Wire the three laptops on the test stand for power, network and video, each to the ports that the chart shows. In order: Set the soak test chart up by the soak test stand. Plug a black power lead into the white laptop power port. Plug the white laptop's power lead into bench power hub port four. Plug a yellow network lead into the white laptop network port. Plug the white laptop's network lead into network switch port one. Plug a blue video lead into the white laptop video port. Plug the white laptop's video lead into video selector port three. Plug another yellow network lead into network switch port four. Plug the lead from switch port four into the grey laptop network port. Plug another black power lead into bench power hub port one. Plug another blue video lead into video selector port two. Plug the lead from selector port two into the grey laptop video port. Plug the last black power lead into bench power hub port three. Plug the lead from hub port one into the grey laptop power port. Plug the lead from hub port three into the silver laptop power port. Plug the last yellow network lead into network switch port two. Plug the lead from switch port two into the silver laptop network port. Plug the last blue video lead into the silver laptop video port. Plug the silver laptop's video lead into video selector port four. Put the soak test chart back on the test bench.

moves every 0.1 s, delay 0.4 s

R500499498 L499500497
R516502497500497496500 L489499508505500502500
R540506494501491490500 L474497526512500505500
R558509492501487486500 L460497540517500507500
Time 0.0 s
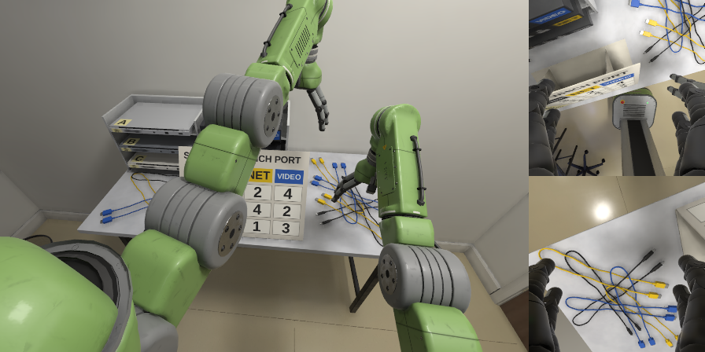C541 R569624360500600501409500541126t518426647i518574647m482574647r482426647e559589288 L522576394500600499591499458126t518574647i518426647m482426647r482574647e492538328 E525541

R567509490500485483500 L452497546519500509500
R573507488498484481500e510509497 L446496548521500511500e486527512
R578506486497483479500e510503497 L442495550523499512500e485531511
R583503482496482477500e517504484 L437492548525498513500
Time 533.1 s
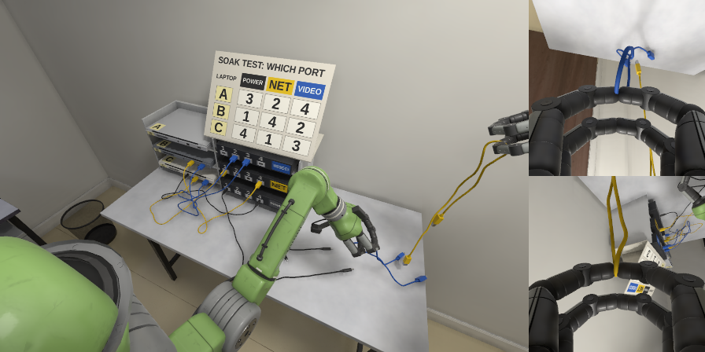C541 R613561347455564563419501442000t518492631i518507631m482505631r482495631e597569265 L569631332570570489517499599000t519507630i518496630m482495631r482505631e481625287 E525541

hold
L495501497
L491504494500499500500
L486508489500498499500
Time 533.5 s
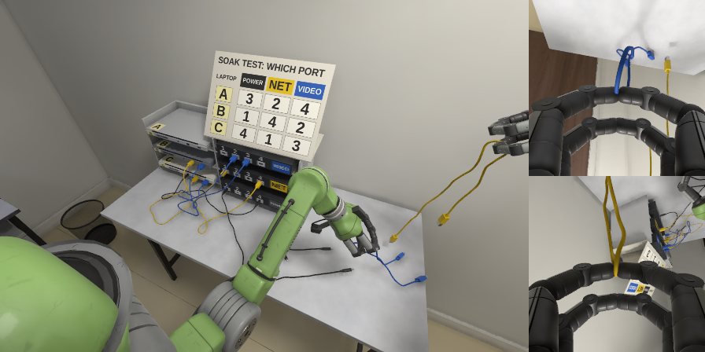C541 R613561347455564563419501442000t518492631i518507631m482505631r482495631e597569265 L569631332570570489517499599000t519507630i518496630m482495631r482505631e481625287 E525541

L481512484500497499500
L478514481500496499500
L477516481500496499500
L481519482499497499500
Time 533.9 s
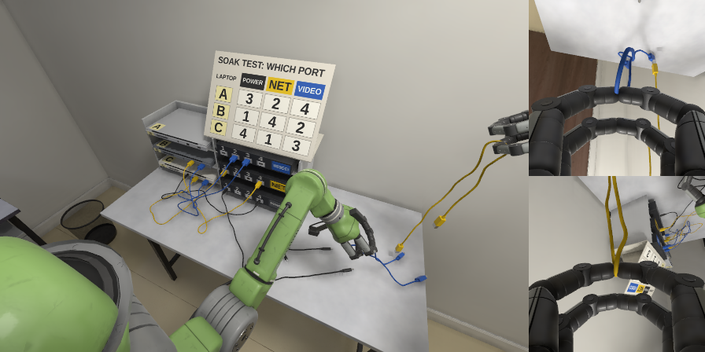C541 R613561347455564563419501442000t518492631i518507631m482505631r482495631e597569265 L567632331570570489516499599000t519507630i518496630m482495631r482505631e480626285 E525541

L485523483499498500500
L491527485
L496529487
R499499499 L498531488
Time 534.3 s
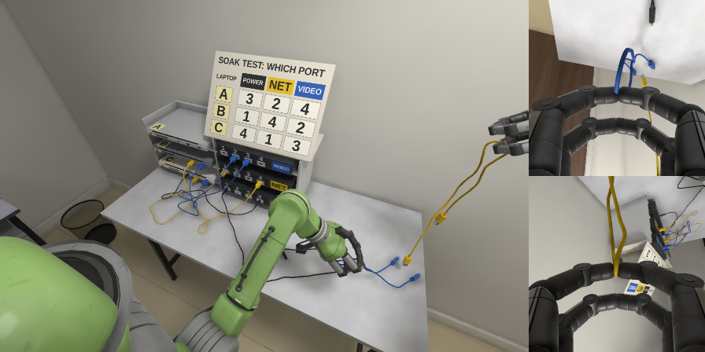C541 R613561347455564563419501441000t518492631i518507631m482505631r482495631e597569265 L558639323572569494510499599000t519507630i518496630m482495631r482505631e471632275 E525541

L499532487
L500530487500500499500
L501528489500500498500
L502525492500500497500
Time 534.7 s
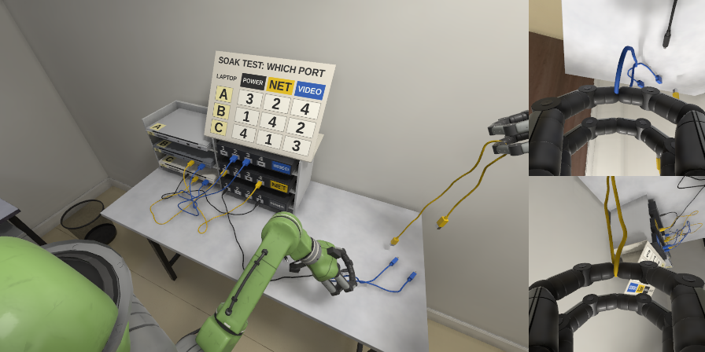C541 R613561348455564563419501442000t518492631i518507631m482505631r482495631e597569265 L555651317572570494509500600000t519507630i518496630m482495631r482505631e465637266 E525541

L503523494500500497500
L503521495500499496500
L503521495500499496500
L504520495500500496500
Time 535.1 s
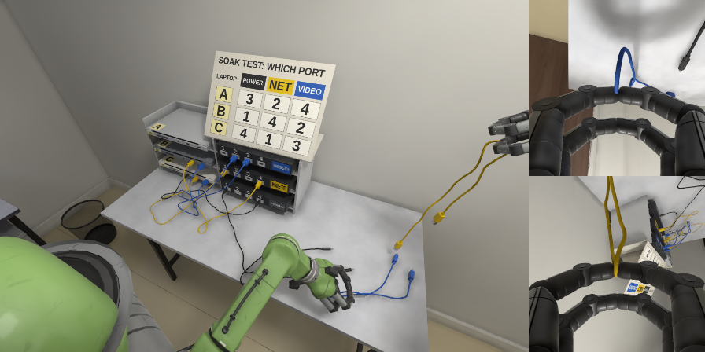C541 R613561348455564563419501442000t518492631i518507631m482505631r482495631e597568265 L555662313572569494509500600000t519507630i518496630m482495631r482505631e460640261 E525541

L504517496500500496500
L502513497500500497500
L501508498500500498500
hold
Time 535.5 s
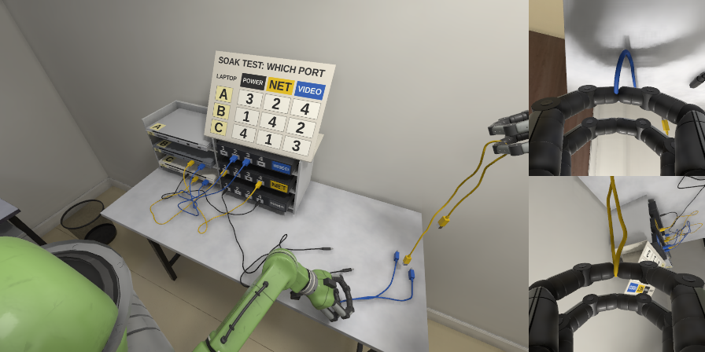C541 R613561348455564563419501442000t518492631i518507631m482505631r482495631e597569265 L557673311576564494508500600000t519507630i518496630m482495631r482505631e458643258 E525541

hold
hold
hold
hold
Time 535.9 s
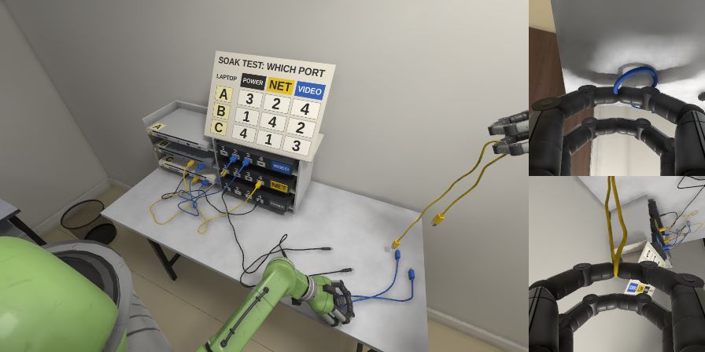C541 R613561348455564563419501442000t518492631i518507631m482505631r482495631e597569266 L559678310578562493509499600000t519507630i518496630m482495631r482505631e457644257 E525541

L499500500
hold
hold
hold
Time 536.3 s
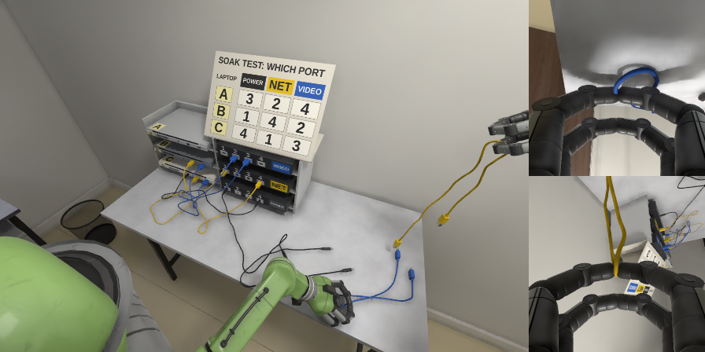C541 R613561348455564563419501442000t518492631i518507631m482505631r482495631e597569266 L559678310579562494509499600000t519507630i518496630m482495631r482505631e457644257 E525541

hold
hold
hold
hold
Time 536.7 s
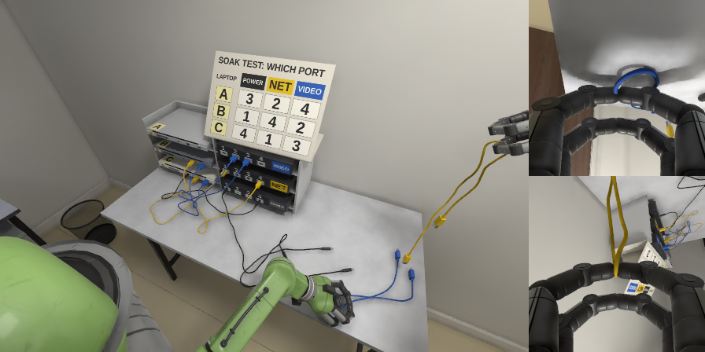C541 R613561348455564563419501442000t518492631i518507631m482505631r482495631e597569266 L559678310579562494509499600000t519507630i518496630m482495631r482505631e457644257 E525541

hold
hold
hold
hold
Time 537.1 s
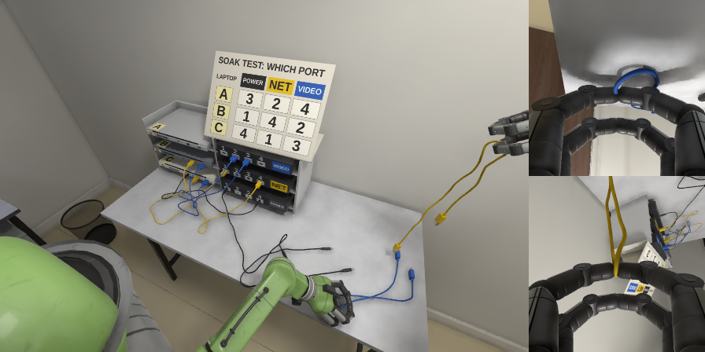C541 R613561348455564563419501442000t518492631i518507631m482505631r482495631e597569266 L559678310579562494509499600000t519507630i518496630m482495631r482505631e457644257 E525541

hold
hold
hold
hold
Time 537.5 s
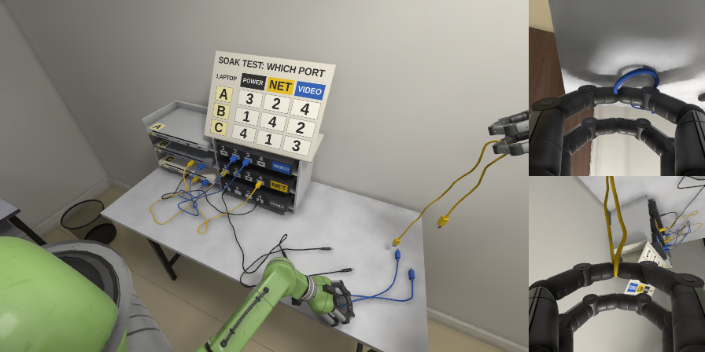C541 R613561348455564563419501442000t518492631i518507631m482505631r482495631e597569266 L559678310579562494509499600000t519507630i518496630m482495631r482505631e457644257 E525541

hold
hold
hold
hold
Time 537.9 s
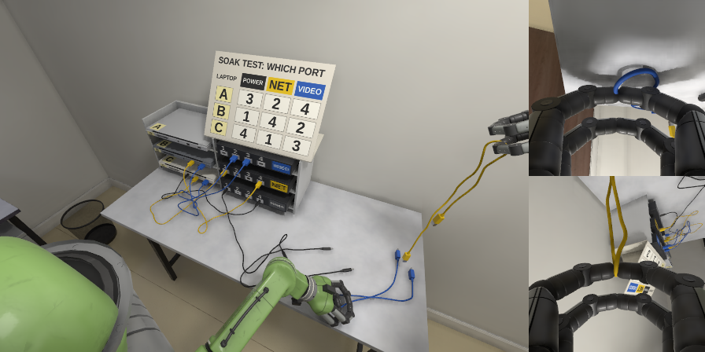C541 R613561348455564563419501442000t518492631i518507631m482505631r482495631e597569266 L559678310579562494509499600000t519507630i518496630m482495631r482505631e457644257 E525541

hold
hold
hold
hold
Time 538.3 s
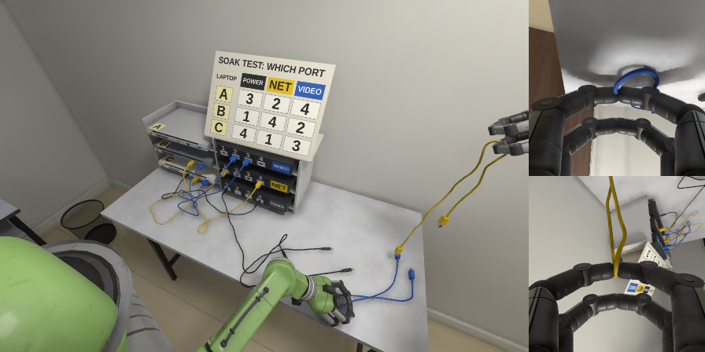C541 R613561348455564563419501442000t518492631i518507631m482505631r482495631e597569266 L559678310579562494509499600000t519507630i518496630m482495631r482505631e457644257 E525541

hold
hold
hold
hold
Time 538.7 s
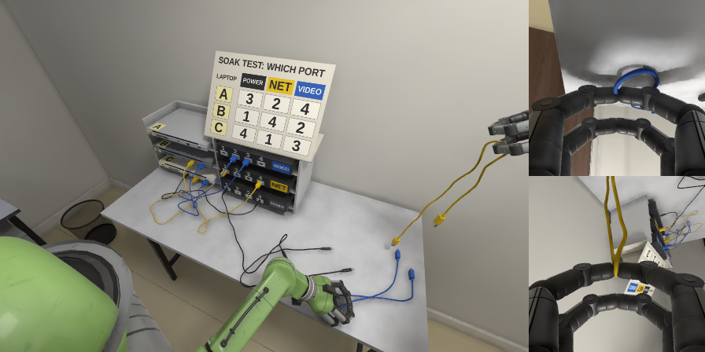C541 R613561348455564563419501442000t518492631i518507631m482505631r482495631e597569266 L559678310579562494509499600000t519507630i518496630m482495631r482505631e457644257 E525541

hold
hold
hold
hold
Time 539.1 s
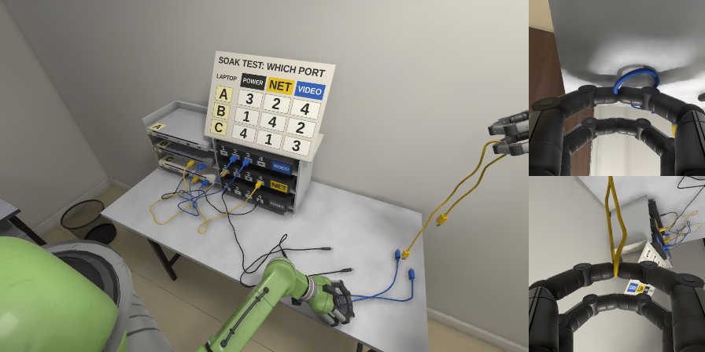C541 R613561348455564563419501442000t518492631i518507631m482505631r482495631e597569266 L559678310579562494509499600000t519507630i518496630m482495631r482505631e457644257 E525541

hold
hold
hold
hold
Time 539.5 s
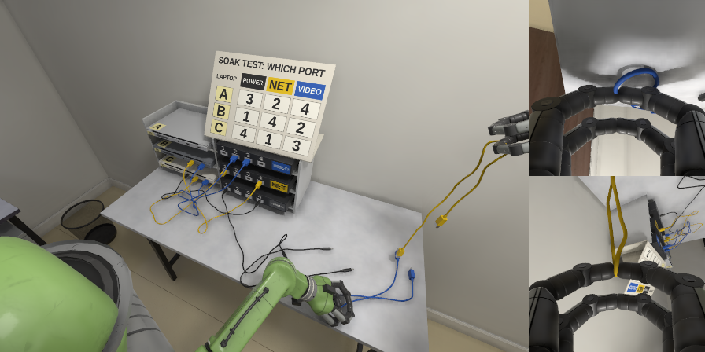C541 R613561348455564563419501442000t518492631i518507631m482505631r482495631e597569266 L559678310579562494509499600000t519507630i518496630m482495631r482505631e457644257 E525541

hold
hold
hold
hold
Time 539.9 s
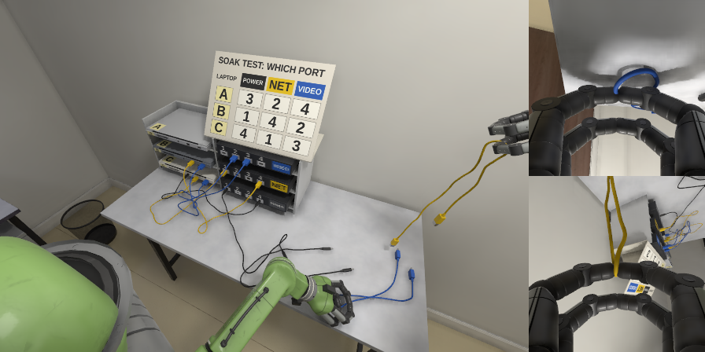C541 R613561348455564563419501442000t518492631i518507631m482505631r482495631e597569266 L559678310579562494509499600000t519507630i518496630m482495631r482505631e457644257 E525541

hold
hold
hold
hold
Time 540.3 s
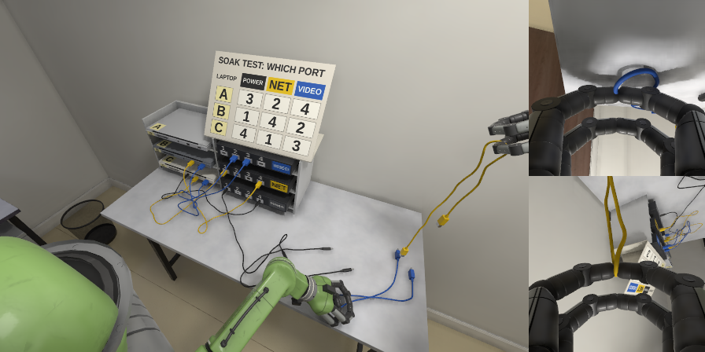C541 R613561348455564563419501442000t518492631i518507631m482505631r482495631e597569266 L559678310579562494509499600000t519507630i518496630m482495631r482505631e457644257 E525541

hold
hold
hold
hold
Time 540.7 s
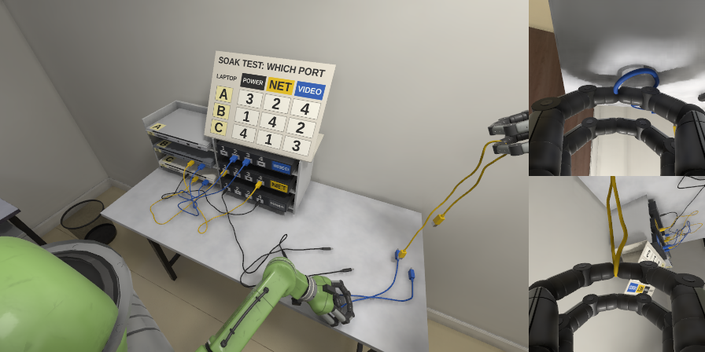C541 R613561348455564563419501442000t518492631i518507631m482505631r482495631e597569266 L559678310579562494509499600000t519507630i518496630m482495631r482505631e457644257 E525541

hold
hold
hold
hold
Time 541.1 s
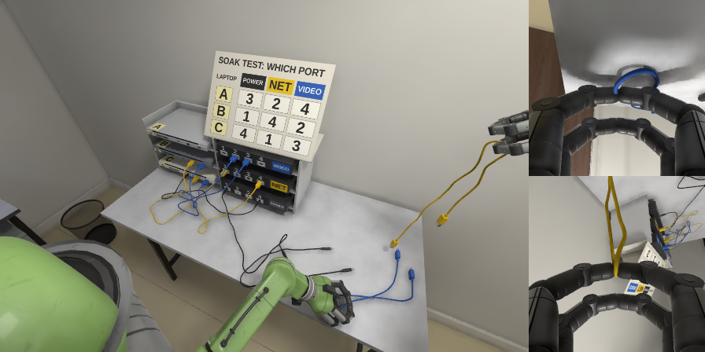C541 R613561348455564563419501442000t518492631i518507631m482505631r482495631e597569266 L559678310579562494509499600000t519507630i518496630m482495631r482505631e457644257 E525541

hold
hold
hold
hold
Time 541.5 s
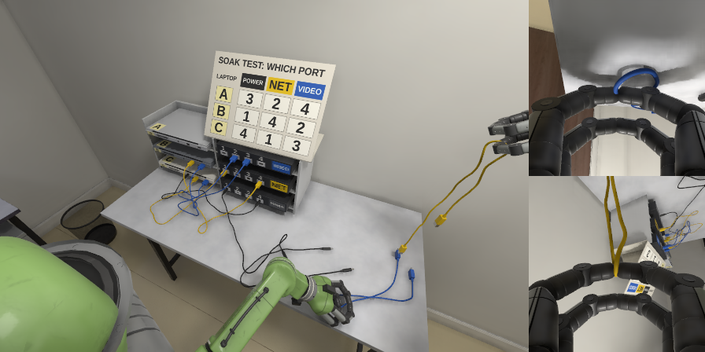C541 R613561348455564563419501442000t518492631i518507631m482505631r482495631e597569266 L559678310579562494509499600000t519507630i518496630m482495631r482505631e457644257 E525541

hold
hold
hold
hold
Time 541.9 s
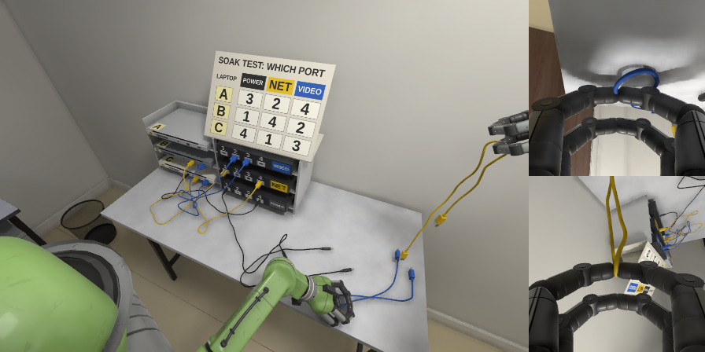C541 R613561348455564563419501442000t518492631i518507631m482505631r482495631e597569266 L559678310579562494509499600000t519507630i518496630m482495631r482505631e457644257 E525541

hold
hold
hold
hold
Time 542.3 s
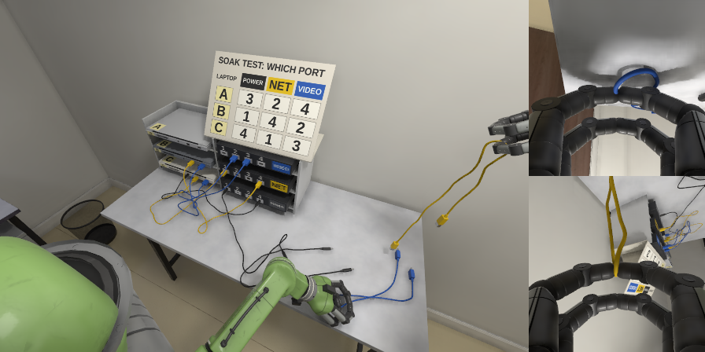C541 R613561348455564563419501442000t518492631i518507631m482505631r482495631e597569266 L559678310579562494509499600000t519507630i518496630m482495631r482505631e457644257 E525541

hold
hold
hold
hold
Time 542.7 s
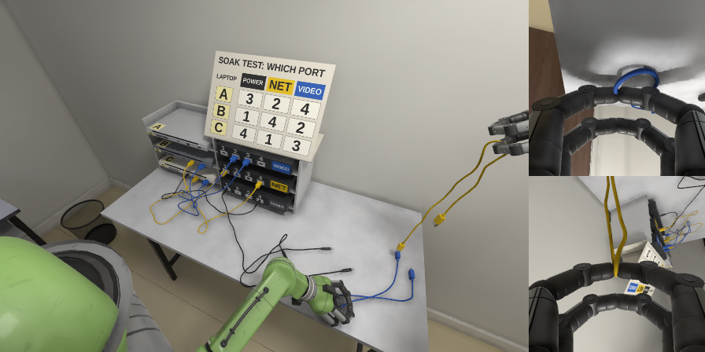C541 R613561348455564563419501442000t518492631i518507631m482505631r482495631e597569266 L559678310579562494509499600000t519507630i518496630m482495631r482505631e457644257 E525541

hold
R500499503501501501500 Lt500489492
R501498508502502501500 Lt500494495i500511492m500512491r500488491
R503496516503504502500 Lt500504499i500497498m500497497r500503497
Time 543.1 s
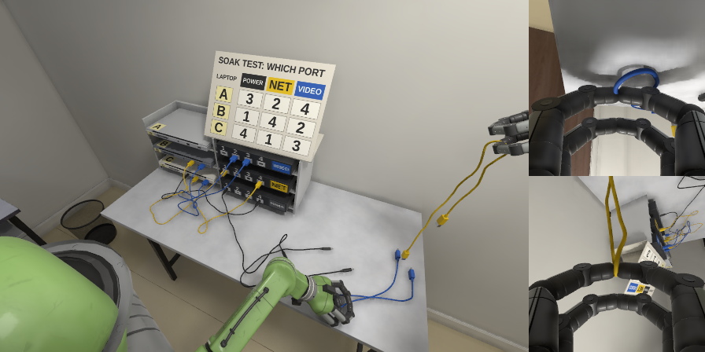C541 R613561348455564563419501442000t518492631i518507631m482505631r482495631e597569266 L559678310579562494509499600000t519507630i518496630m482495631r482505631e457644257 E525541

R505495523504506503500 Lt500511500i500487500m500487499r500513499
R506494529506507503500 L499499499t500512501i500484501m500487501r500513500
R506494531507507503500 L499498499t500509501i500487501
R504497531507508503500 L499495499t500503501i500495501r500505501
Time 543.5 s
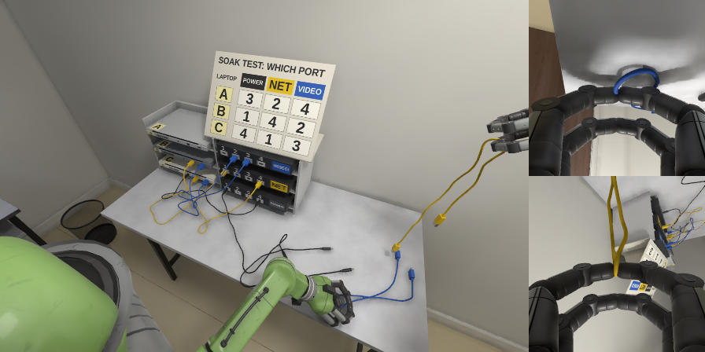C541 R614561350456562565418501443000t518492631i518507631m482505631r482495631e598569266 L559678310579562494509499600000t519507630i518496630m482495630r482505631e457644257 E525541

R501502529506508502500 L500492499
R498509525505508502500 L499489499t500499500i500501500
R496515521503509501500 L499486500
R492522519502508500500 L498484501
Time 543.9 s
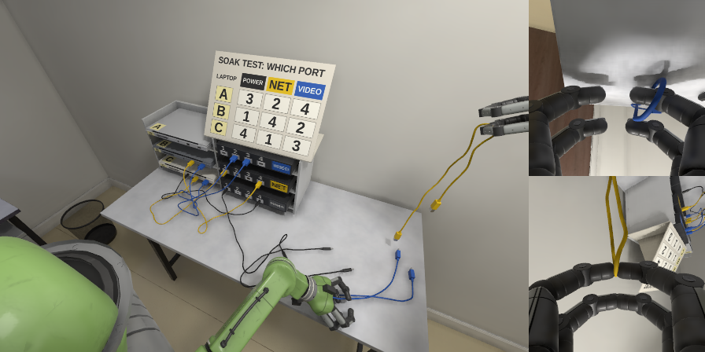C541 R616559361458556572414500450000t518492631i518507631m482505631r482495631e599569271 L559678310579562494509499600022t519519630i518481630m482483630r482517630e457644257 E525541

R489526517501508500500 L498483502500500501500
R488528516501508500500 L498481505500500503500
R489526515501507500500 L498478509501500505500
R489526515500505500500 L498475511501500506500
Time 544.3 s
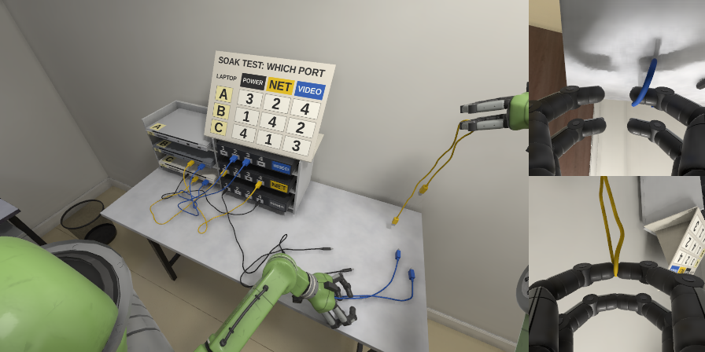C541 R617564374467550580408500461000t518492631i518507631m482505631r482495631e597575275 L559672310579561494509499600022t519519631i518481631m482481630r482519630e457643257 E525541

R488525514500503500500 L497475513500500507500
R489523513 L493478516500499506500
R489522512500501500500 L488483519500497505500
R489521511 L482489523501496504500
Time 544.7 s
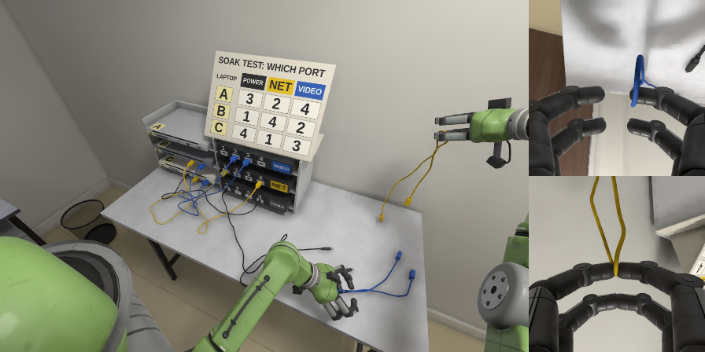C541 R613576381475549583404501471000t518492631i518507631m482505631r482495631e592586277 L558664313575565494508499600022t519519631i518481631m482481630r482519630e459642259 E525541

R488521510 L477492527501495502500
R488521511 L473495529500493502500
R489521512 L472498530500493502500
R489522512 L472498530500493502500
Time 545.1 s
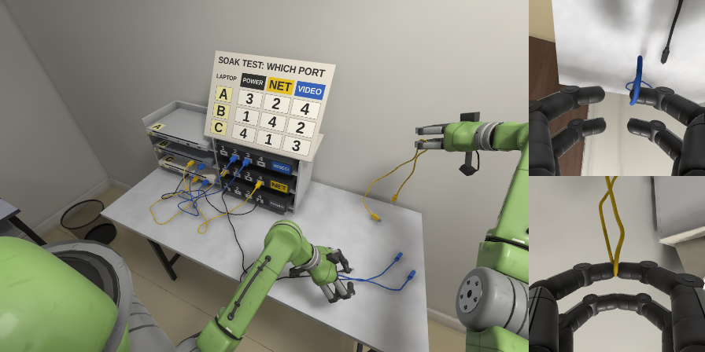C541 R608586387477550584404500473000t518492631i518507631m482505631r482495631e587592278 L554656320570571497505500600022t519519631i518481631m482481630r482519630e464638265 E525541

R489522511 L471498531500492501500
R489522511 L472498531500492502500
R488520512 L472497530501493502500
R489520512 L472497529501493502500
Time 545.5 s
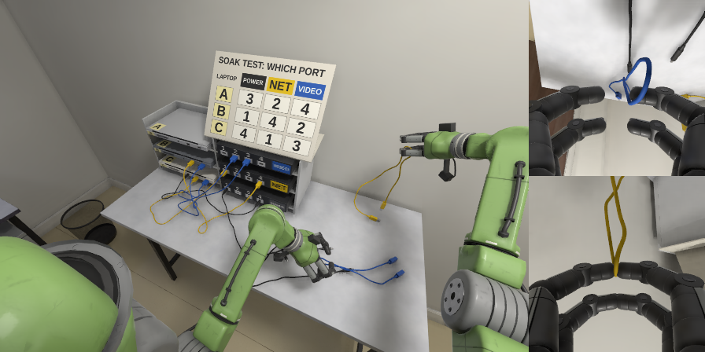C541 R604595392477550584404500473000t518492631i518507631m482505631r482495631e584597280 L545655332568573502497500600022t519519631i518481631m482481630r482519630e464637268 E525541

R489520511 L471497528500493502500
R490519510 L472497527500493502500
R491517509 L475497526500493501500
R494512507 L481498519500495501500
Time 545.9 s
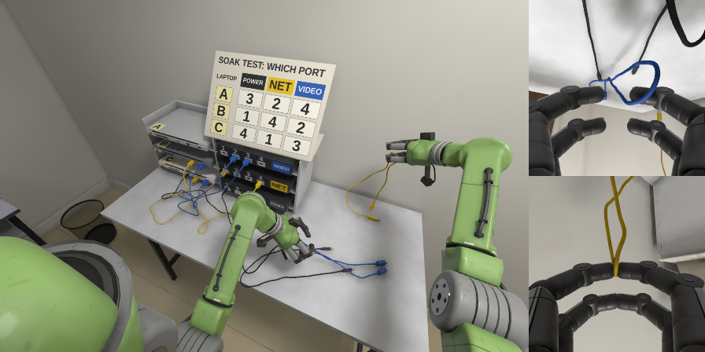C541 R600604398477550584404500473000t518492631i518507631m482505631r482495631e581600281 L533654346566574509487500599022t519519631i518481631m482481630r482519630e464636273 E525541

R496507504 L488499512500497501500
L494499505501498501500
hold
R500499498
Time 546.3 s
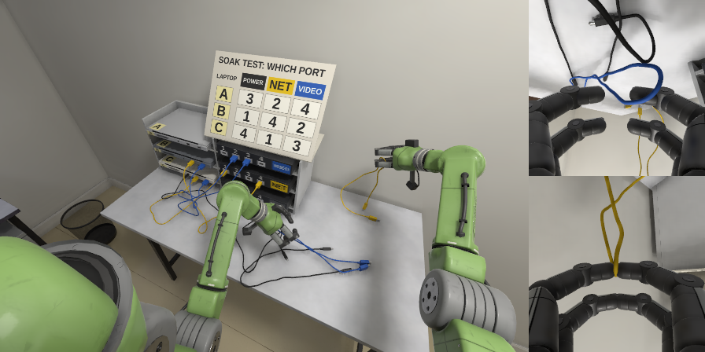C541 R595614403477550583404500473000t518492631i518507631m482505631r482495631e579602282 L520653359563576516476500597022t519519631i518481631m482481630r482519630e464634278 E525541

hold
hold
hold
hold
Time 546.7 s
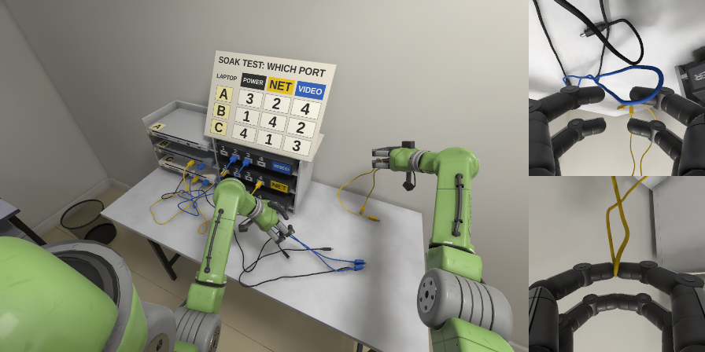C541 R595615404477550584404500473000t518492631i518507631m482505631r482495631e578602283 L518653362562576517474499597022t519519631i518481631m482481630r482519630e463634280 E525541

R501499498 L500499499
hold
hold
hold
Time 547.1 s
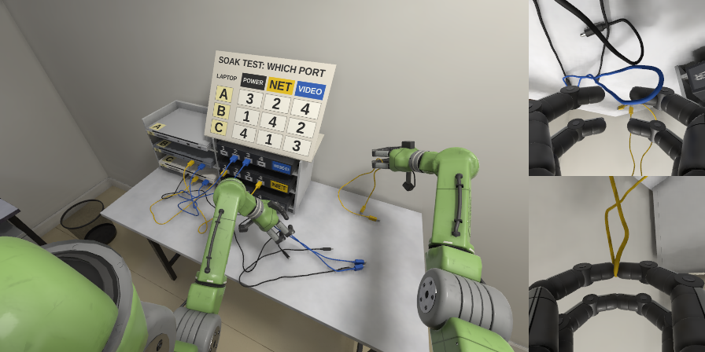C541 R595615404477550584404500473000t518492631i518507631m482505631r482495631e578602283 L518653362562576518474499597022t519519631i518481631m482481630r482519630e463634280 E525541

hold
R500497495 L500499499t500495500i500505500m500505500r500495500
R500494489
R500490481 Lt500496500i500505500m500505500r500495500
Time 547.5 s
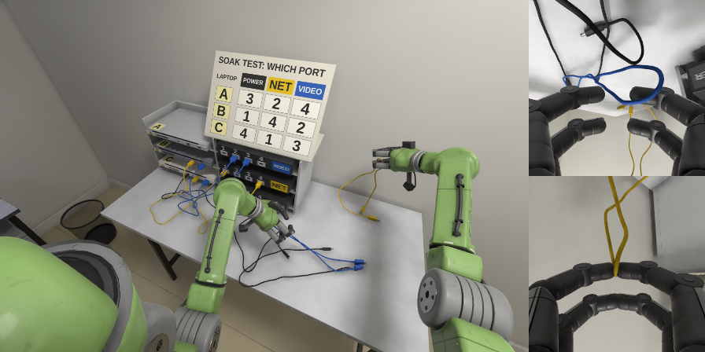C541 R595615404477550584404500473000t518492631i518507631m482505631r482495631e579602283 L518653362562576518474499597022t519519631i518481631m482481630r482519630e463634280 E525541

R500487474 Lt500497500i500505500m500505500r500495500
R502489469 Lt500497500i500505500m500505500r500495500
R504494467 Lt500497500i500505500m500505500r500495500
R506501466 Lt500496500i500505500m500505500r500495500
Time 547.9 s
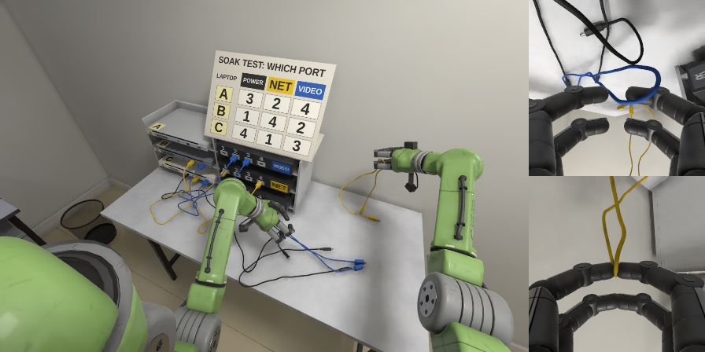C541 R595614401477550584404500473000t518492631i518507631m482505631r482495631e578603282 L518653362562576518474499597014t519515631i518485631m482485631r482515631e463634280 E525541

R507507467 Lt500496500i500505500m500505500r500495500
R504512471500499500500 Lt500496500i500505500m500505500r500495500
R499514478 Lt500496500i500505500m500505500r500495500
R492519488 Lt500495499i500505499m500506499r500494499
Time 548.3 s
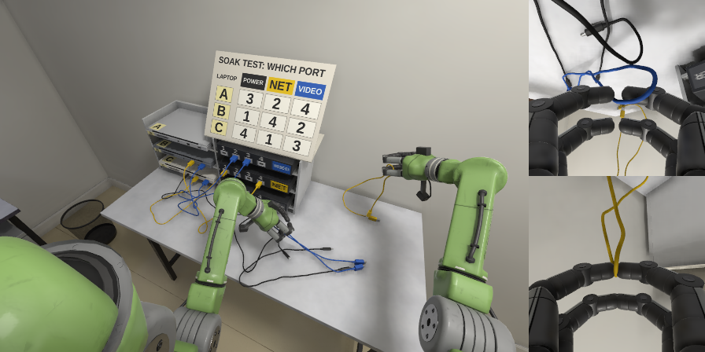C541 R597610388477549584404501474000t518492631i518507631m482505631r482495631e578610274 L518653362562576518474499597005t519511631i518490631m482491631r482510631e463634280 E525541

R484522498 Lt500495500i500505500r500493499
R479526504500500500500 Lt500495499i500505499
R478526506 Lt500494499
R478526507 Lt499494495i500510493m500511493r500489493
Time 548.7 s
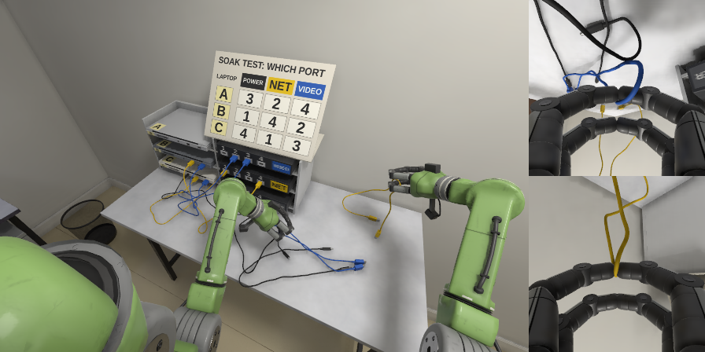C541 R598615379477549584404501473000t518492631i518507631m482505631r482495631e577617266 L518653362562576518474499597000t519507631i518495631m482494632r482507632e463634280 E525541

R477526508 Lt499489491i500518487m500518487r500482487
R478526509 Lt500486488i500523482m500523482r500478482
R479527509 Li500522483m500523483r500478483
R480527508 Li500522484m500522484
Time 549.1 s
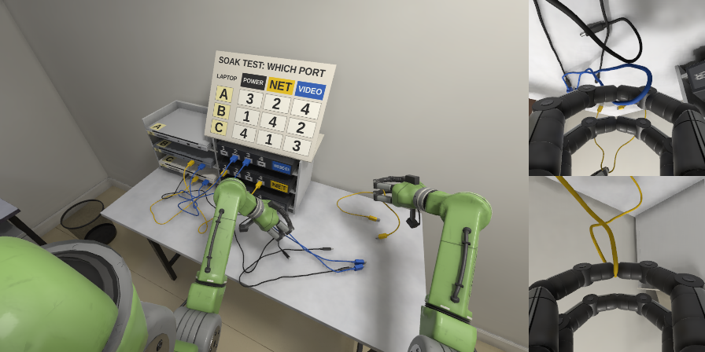C541 R589627380477550584404501473000t518492631i518507631m482505631r482495631e572623263 L518653362562576518474499597000t519505633i518494633m482494633r482505634e464634280 E525541

R480527507 Lt500487490
R480527507
R481527507
R480527508
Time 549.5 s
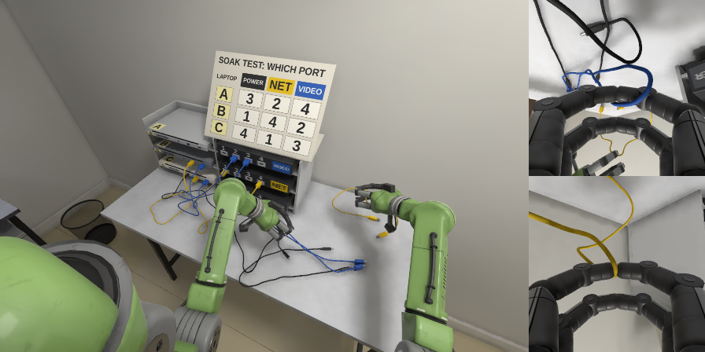C541 R580639384477549584404501473000t518492631i518507631m482505631r482495631e567627263 L518653362562576518474499597000t519504631i518495632m482495632r482505632e464634280 E525541

R480527508
R481525507
R482524506
R484521506
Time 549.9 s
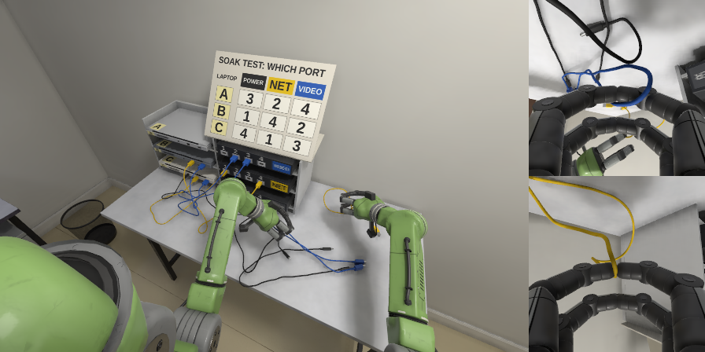C541 R572651388477550584404501473000t518492631i518507631m482505631r482495631e564630262 L518653362562576518474499597000t519504631i518495632m482495632r482505632e464634280 E525541

R486518505
R486517504
R486516504
R487517504
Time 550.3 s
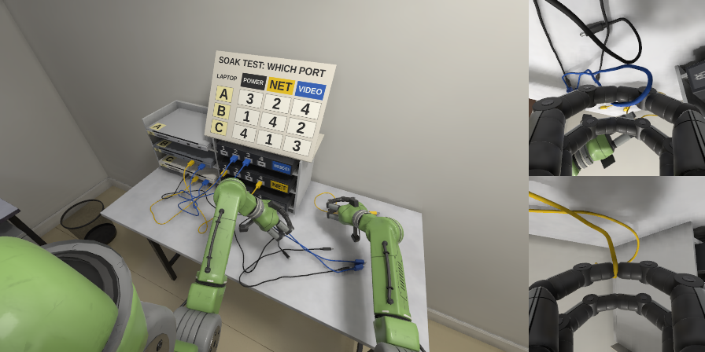C541 R564662392477550584404501473000t518492631i518507631m482505631r482495631e560632263 L518653362562576518474499597000t519504631i518495632m482495632r482505632e464634280 E525541

R487517504
R488515504
R489514503
R492510502
